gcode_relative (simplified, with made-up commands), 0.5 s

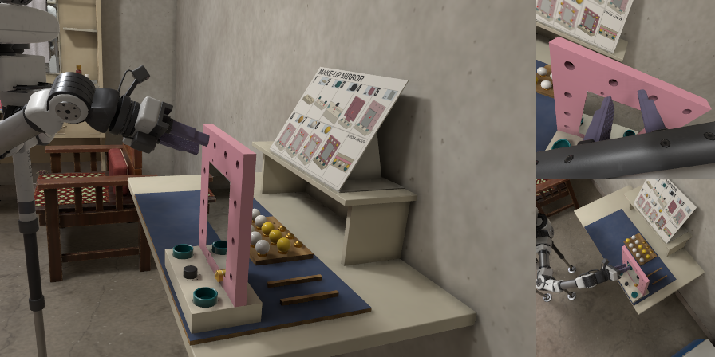R 755 -355 315, 85 39 -35, 52 -65 56, 34. Base. Camera 909 -1170 501, -2 96 -28, 100 4 7

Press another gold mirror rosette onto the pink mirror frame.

G91 G1 X15.2 Y87.2 Z66.7 A-28.4 B0.5 C10.2 S31.2
